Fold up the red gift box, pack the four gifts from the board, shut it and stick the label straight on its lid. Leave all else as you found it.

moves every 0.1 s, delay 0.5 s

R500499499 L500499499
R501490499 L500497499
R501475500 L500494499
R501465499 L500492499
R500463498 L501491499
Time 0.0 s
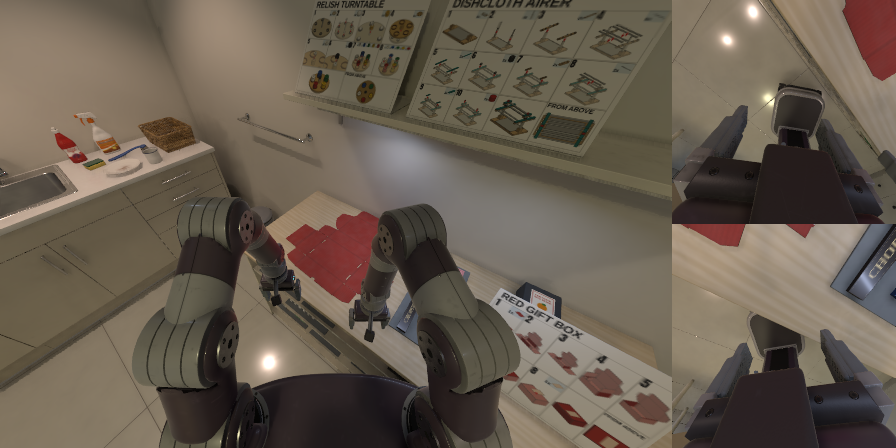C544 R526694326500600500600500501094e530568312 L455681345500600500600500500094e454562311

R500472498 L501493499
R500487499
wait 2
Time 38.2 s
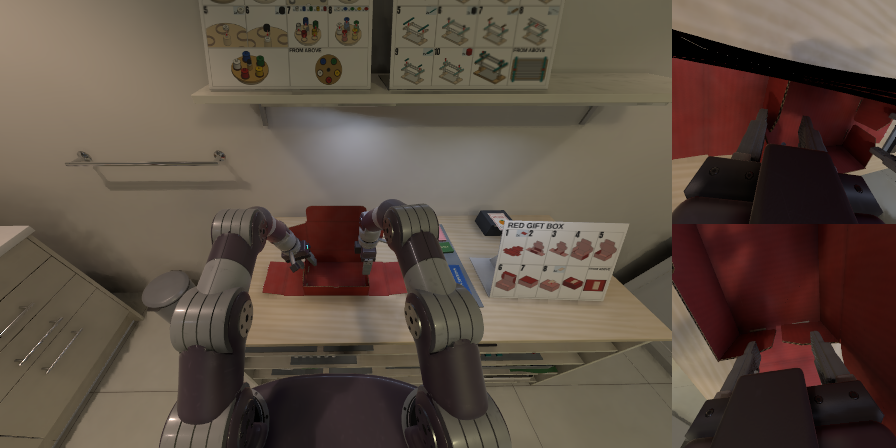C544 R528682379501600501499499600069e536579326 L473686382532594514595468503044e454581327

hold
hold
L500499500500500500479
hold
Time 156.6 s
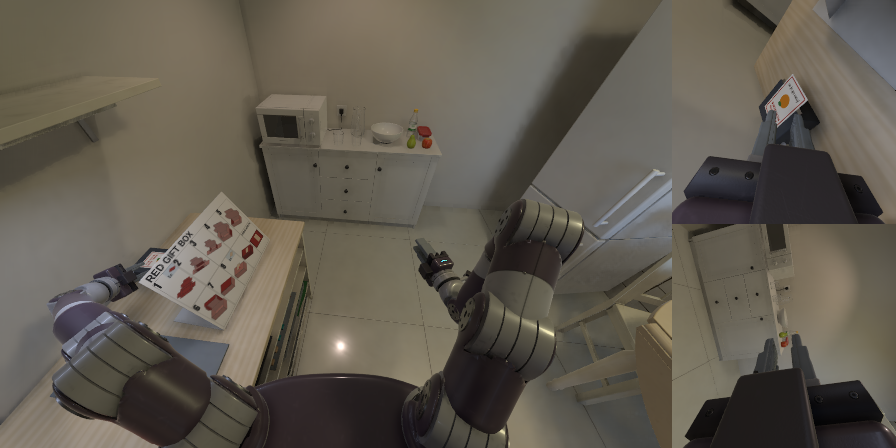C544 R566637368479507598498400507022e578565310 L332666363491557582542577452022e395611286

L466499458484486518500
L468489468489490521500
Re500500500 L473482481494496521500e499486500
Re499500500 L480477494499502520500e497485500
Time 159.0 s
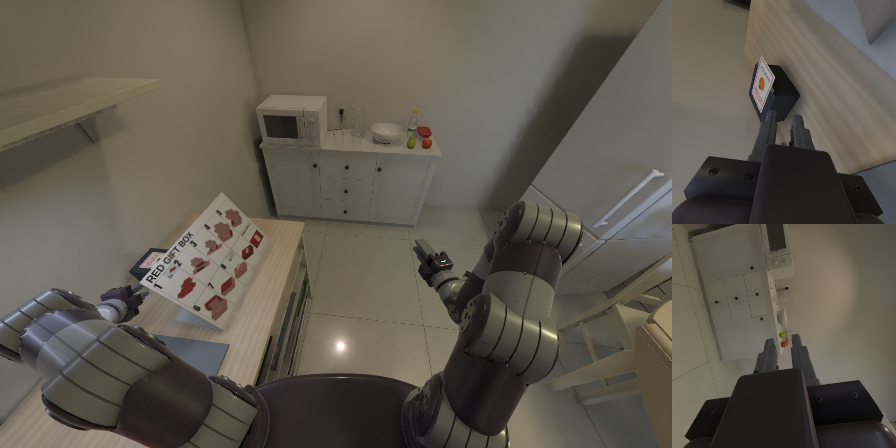C544 R566638368479507598498400507022e578565309 L336672349478556580514583446022e391588284

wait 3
L503502505508501501505
L504505511516503503500
L504507512519503504500
L504507511519503504497
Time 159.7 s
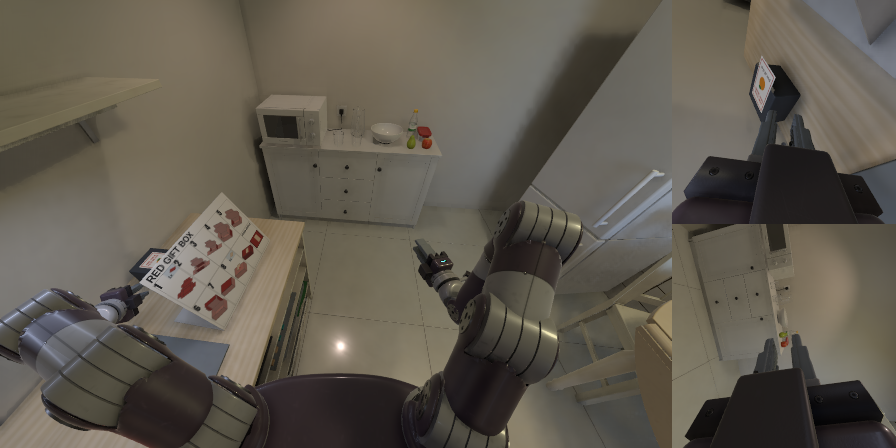C544 R566638368479507598498400507022e578565309 L336672349478556580514583446022e391588284

L505507511519503504500
L505506511519503504500
L504504511519502505500
L503504512519503504500
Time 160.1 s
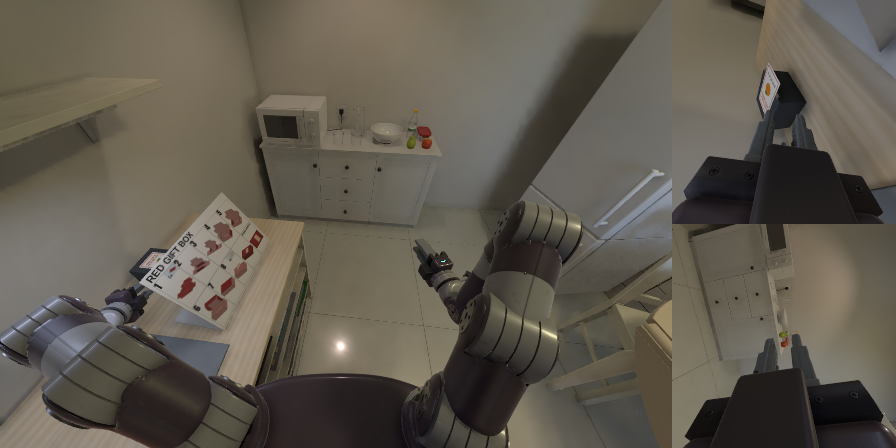C544 R566638368479507598498400507022e578565309 L337673351479547586512588455027e389593284

L501507522514504503500
L499510530508504502500
L499507522
hold
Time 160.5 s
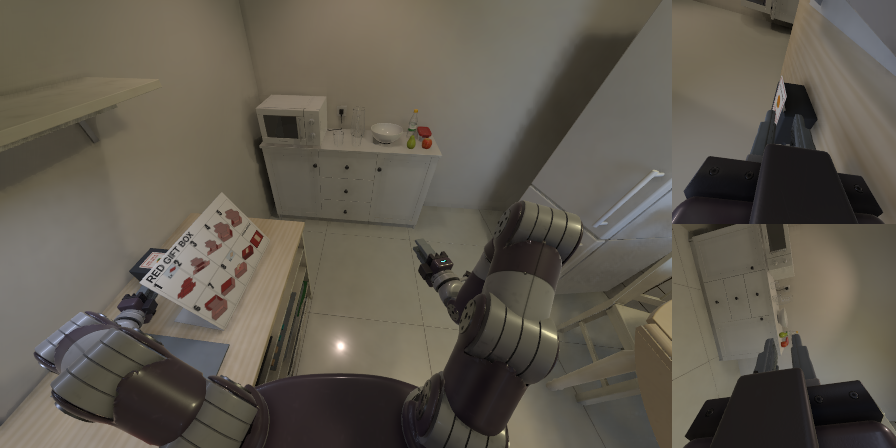C544 R566638368479507598498400507022e578565309 L339677357482521596506598480024e387609285

hold
hold
L498499513500500500503
L496499527
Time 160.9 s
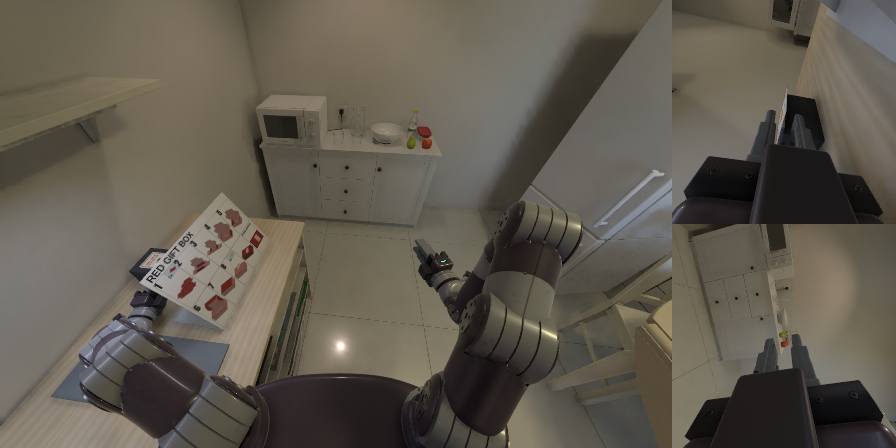C544 R566638368479507598498400507022e578565309 L339681368488501599501600500024e387628289

L496498526500500500495
L498498517
L499498508
hold
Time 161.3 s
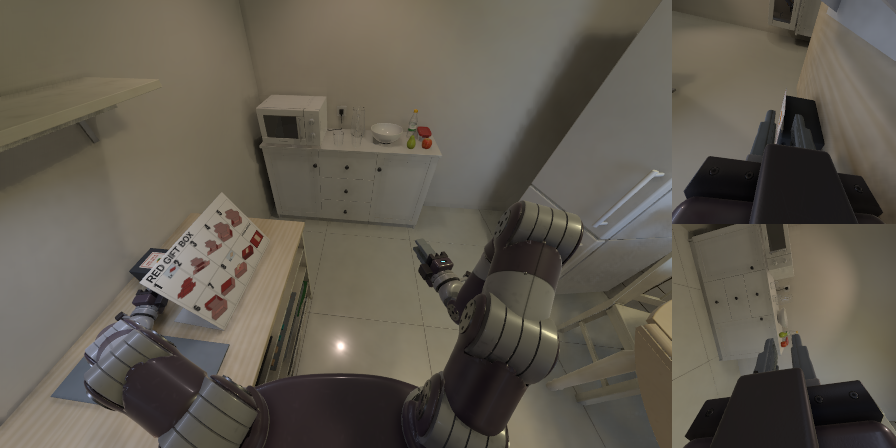C544 R566638368479507598498400507022e578565309 L339681369487500599501600500024e387630290

hold
L501498499500500500478
hold
hold
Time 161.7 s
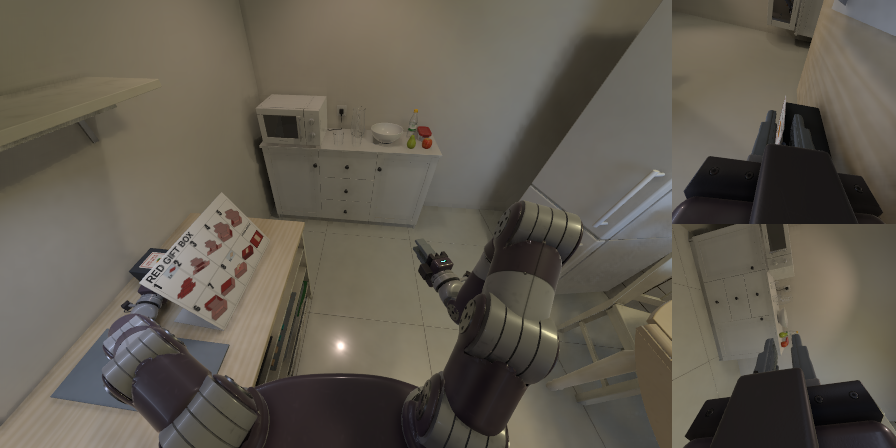C544 R566638368479507598498400507022e578565309 L337681378488500599501600500022e389635294

hold
L502497499
L507491498
L513483495
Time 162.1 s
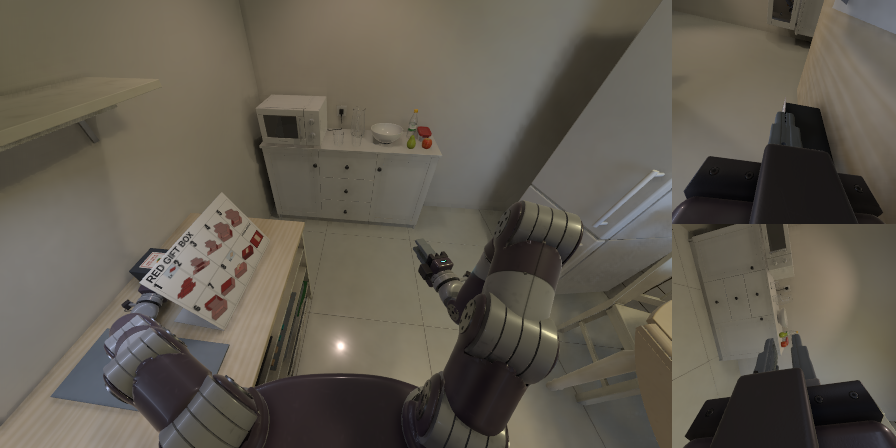C544 R566638368479507598498400507022e578565309 L337681379487500599501600500000e389636295

L514469485
L511460477
L507471483
hold
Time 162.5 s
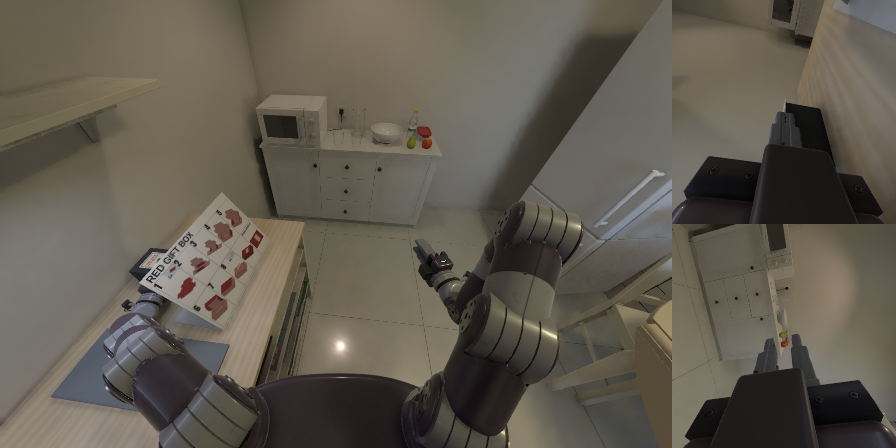C544 R566638368479507598498400507022e578565309 L338680379487500599501600500000e389635295

R500500500 L500498500
hold
hold
hold
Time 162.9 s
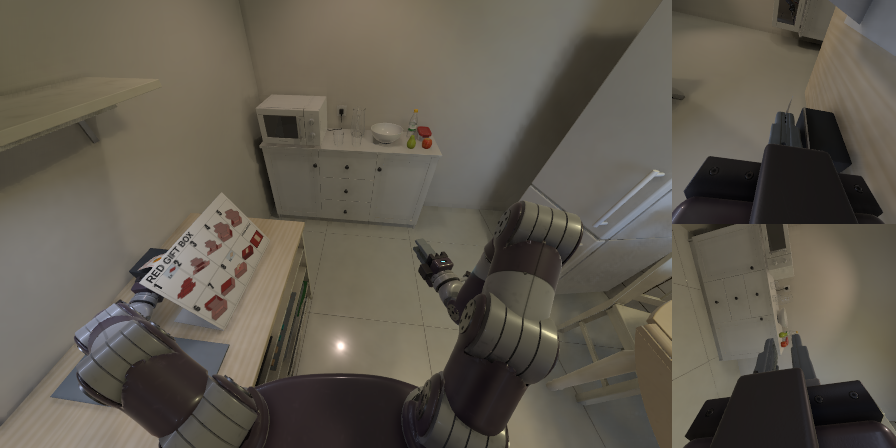C544 R566638368479507598498400507022e578565309 L342668372486500599501600500000e389618293

L501497498
hold
L501498499
hold
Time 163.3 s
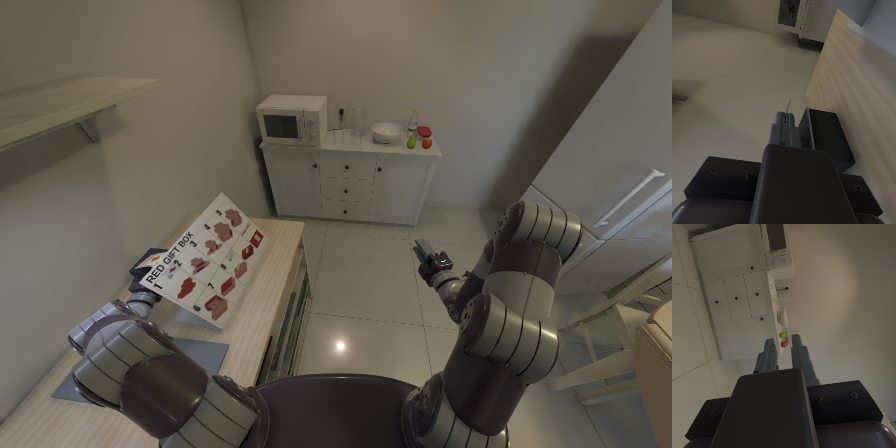C544 R566638368479507598498400507022e578565309 L342667372487501599501600500000e389615292

hold
L501491484
L501484469
L501482463
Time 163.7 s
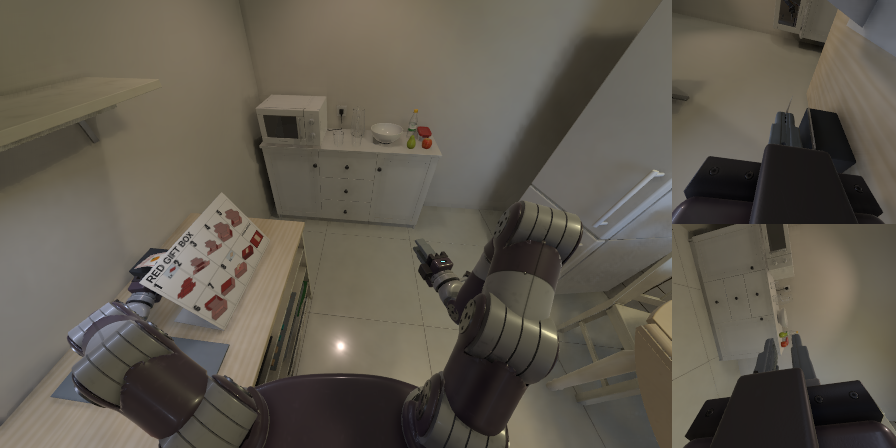C544 R566638368479507598498400507022e578565309 L342667372487500599501600500000e389615292

L501482464
L501482465
L501484467
L501489479
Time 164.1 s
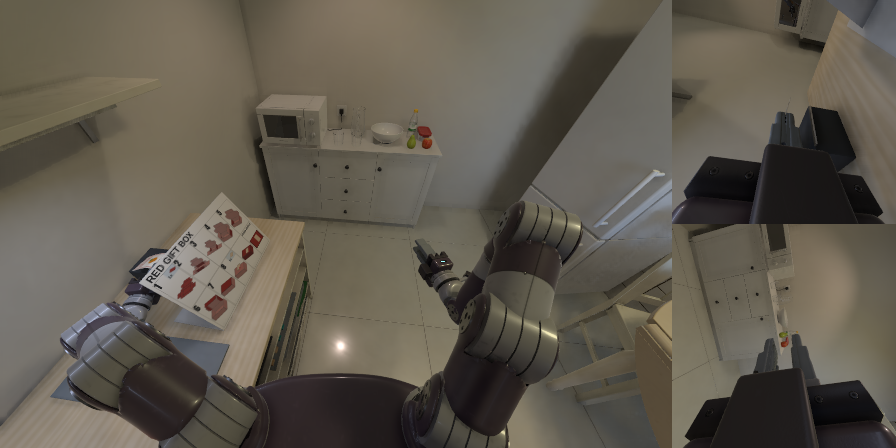C544 R566638368479507598498400507022e578565309 L342665367487500599501600500000e389613290

L501495492
hold
hold
hold
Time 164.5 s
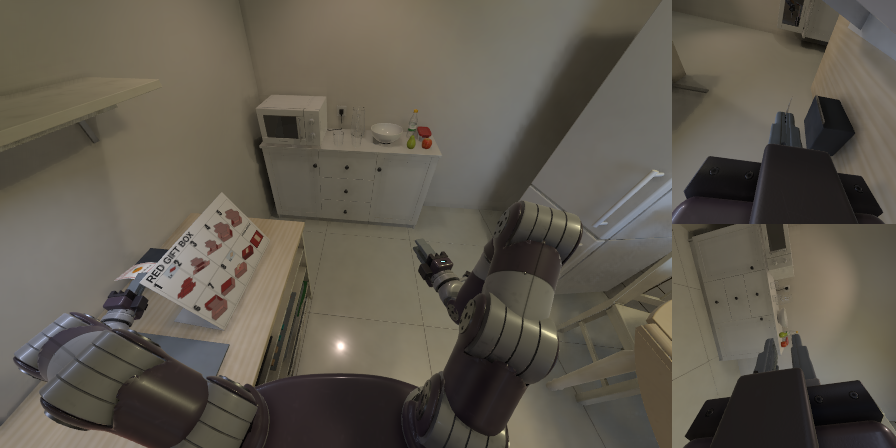C544 R566638368479507598498400507022e578565309 L342657352487501599501600500000e388603282

hold
L501499499
hold
hold
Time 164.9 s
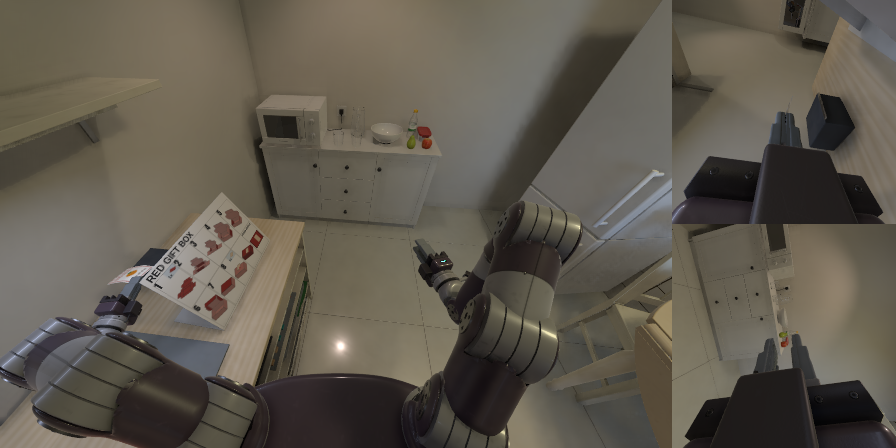C544 R566638368479507598498400507022e578565309 L342656349487501599501600500000e388600278

hold
B497500503
B489500511
B477500522
B465500533
B455499544
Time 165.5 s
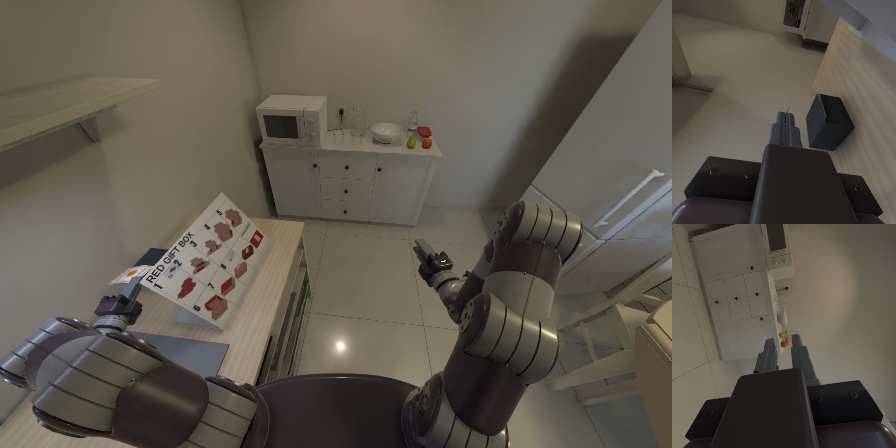C544 R566638368479507598498400507022e578565309 L342656349487500599501600500000e388601278

B446498552
B440498558
B437498562
L501499500 B436497563
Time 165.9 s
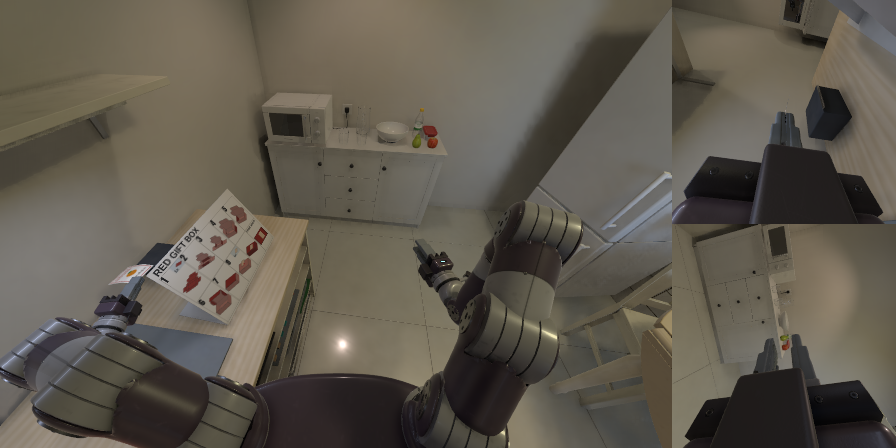C544 R566638367479507598498400507022e577565306 L342656348487501599501600499000e387600273

B436497562
L502498500 B440498558
B447499552
B455499544
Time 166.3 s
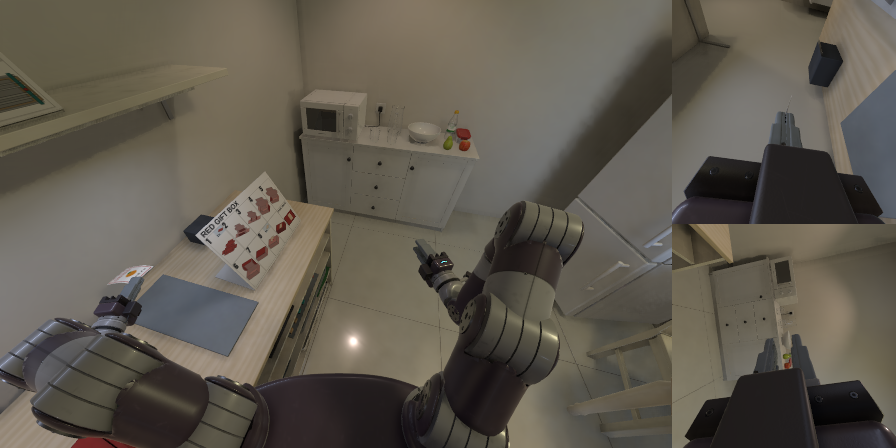C544 R566638368479507598498400507022e579565309 L343656348487500599501600500000e388600278

B465499535
B476500524
B488500512
hold
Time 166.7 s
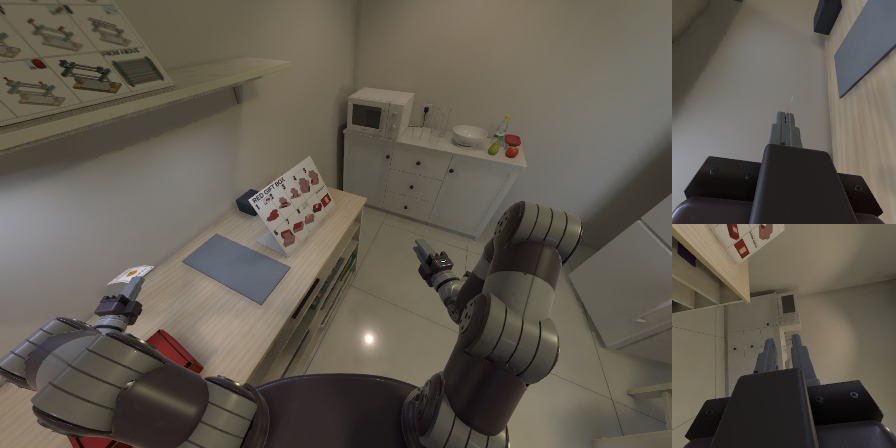C544 R566637369479507598498400506022e579565310 L343656349488500599501600500000e388601279

hold
hold
hold
hold
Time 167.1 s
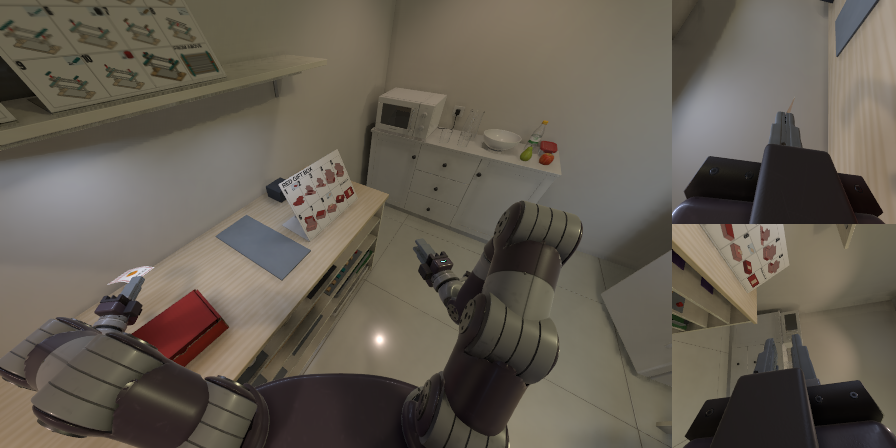C544 R566637369479506598498400506022e578565311 L343656350488500599501600500000e388601280

L501498499
L502499501 B500500501
L503499502
L503499502500501500500 B500500503
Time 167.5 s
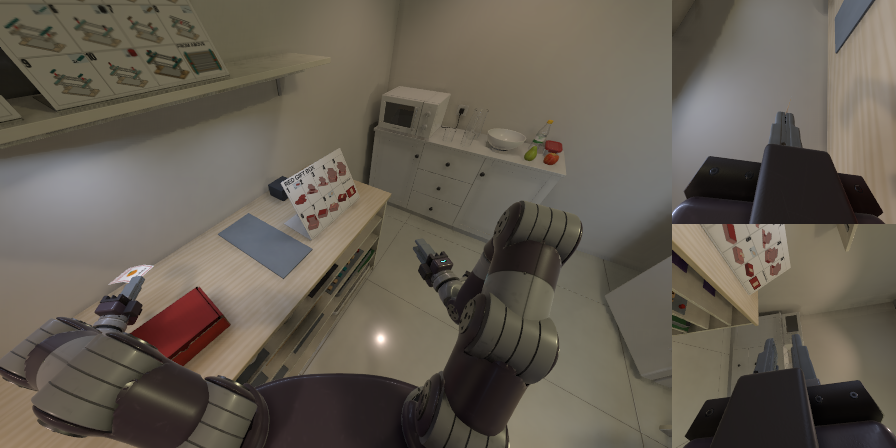C544 R566638368479507598498400507022e578565309 L342656349488501599501600500000e388601278

L504499502 B500500504
L505499504500501500500 B500501505
L506498506500501500500 B500501505
L506499507500501500500 B500501507
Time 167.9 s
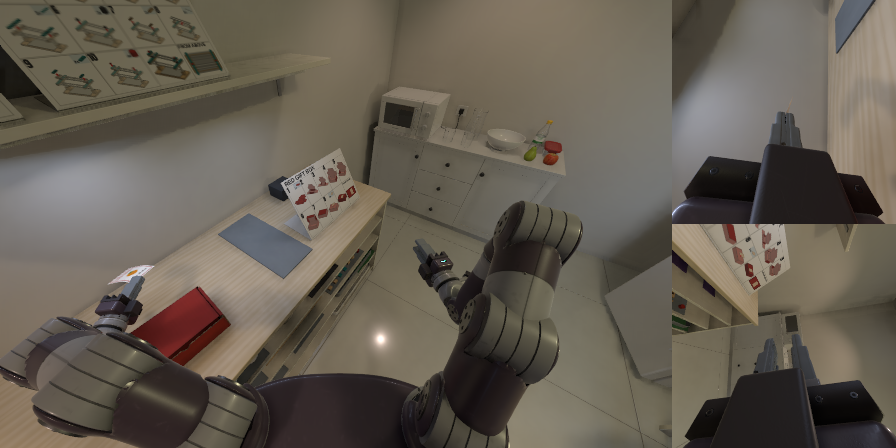C544 R566638368479507598498400507022e578565309 L343656349487500599501600500000e388601279

L507499507500502500500 B500501508
L508499508 B500501509
L509498509500502500500 B500501509
L510498510500502500500 B499501510
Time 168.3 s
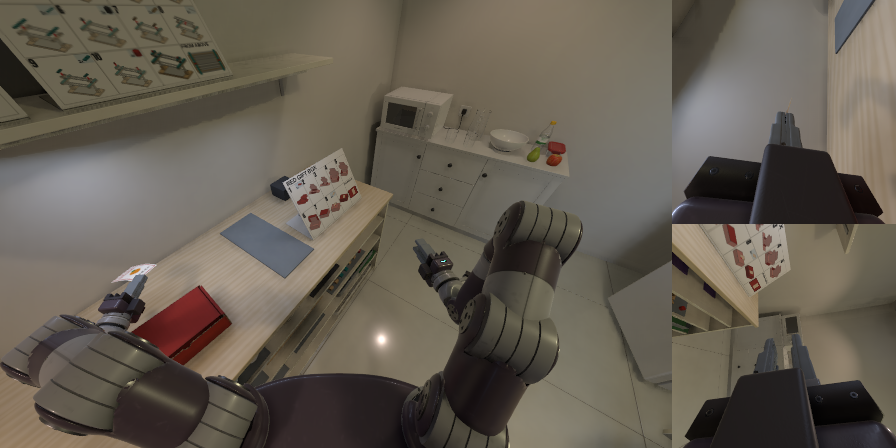C544 R566638368479507598498400507022e578565309 L344656351489501599501600500000e388601280

L511499511500503500500 B499501511
L512499512501503500500 B500501513
L513499513501503500500 B500501514
L514499514500503500500 B500501514
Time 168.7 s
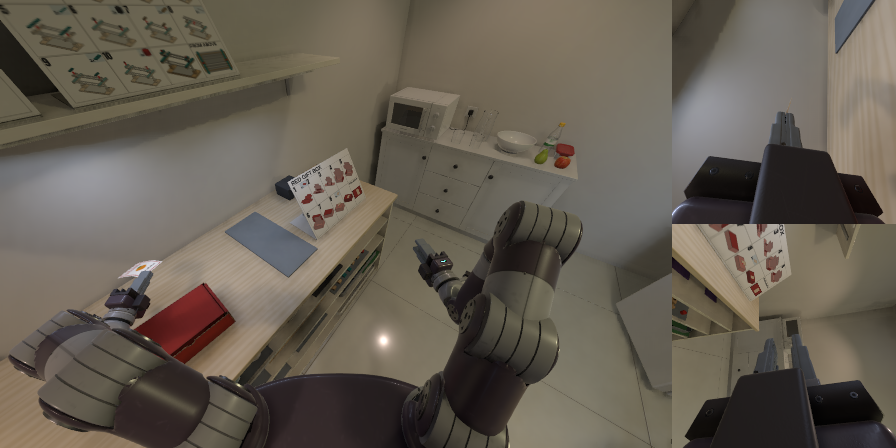C544 R566638368479507598498400507022e578565310 L346656354491501600501600499000e389600281

L515498514500503501500 B500501514
L515498515500503501500 B500502516
L517499516500503500500 B499502517
L517499516500503500500 B499502517
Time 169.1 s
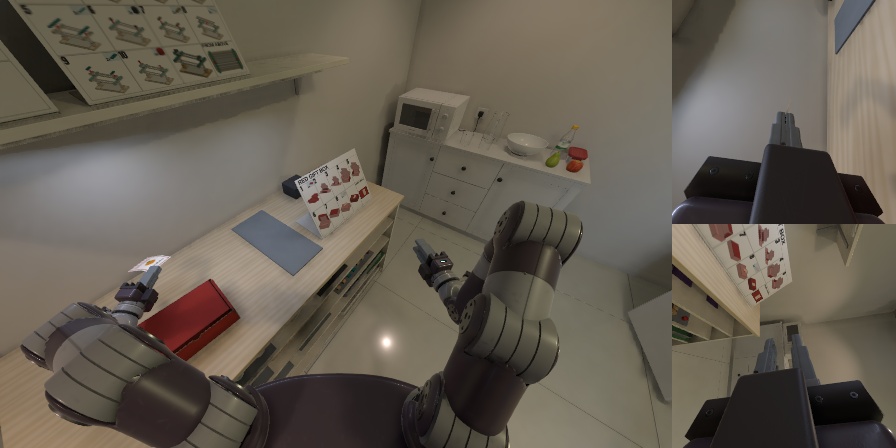C544 R566638368479507598498400507022e578565310 L351656360495500600501600500000e390601285

L518499516500504500500 B500502518
L520499517500504500500 B500502519
L521499518500504500500 B500501519
L521498517500504500500 B499502520
